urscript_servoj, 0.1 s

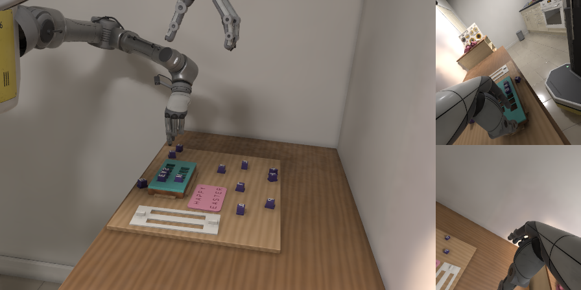R joints 103 40 -56 84 -108 98 -118, 630 6 1322, 0 0 -100, 100 0 0, 104, tips 9 -10 133, 25 112 135, 7 113 135, -11 113 131. L joints -6 84 -4 119 112 -61 -59, 425 438 948, 0 -1 -100, -23 97 -1, 15, tips 15 -29 134, 17 -73 135, 7 -47 80, -11 -44 71. Torso joints 780. Base. Camera 901 -885 1431, -22 92 -33, 96 27 9
servoj([1.8002, 0.6949, -0.9851, 1.4597, -1.8878, 1.7098, -2.0563]) # right
rq_move(0) # right
set_thumb([0.009, -0.010, 0.133]) # right
set_index([0.025, 0.112, 0.135]) # right
set_middle([0.007, 0.113, 0.135]) # right
set_ring([-0.011, 0.113, 0.131]) # right
servoj([-0.0989, 1.4696, -0.0751, 2.0767, 1.9473, -1.0720, -1.0237]) # left
rq_move(218) # left
set_thumb([0.015, -0.029, 0.134]) # left
set_index([0.017, -0.073, 0.135]) # left
set_middle([0.007, -0.047, 0.080]) # left
set_ring([-0.011, -0.044, 0.071]) # left
set_torso([0.780])
set_base([0.000, 0.000, 0.0000])

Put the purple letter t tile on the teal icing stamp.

servoj([-0.0417, 1.4523, -0.0951, 2.0071, 2.0016, -1.2108, -1.1852]) # left
set_middle([0.007, -0.047, 0.079]) # left
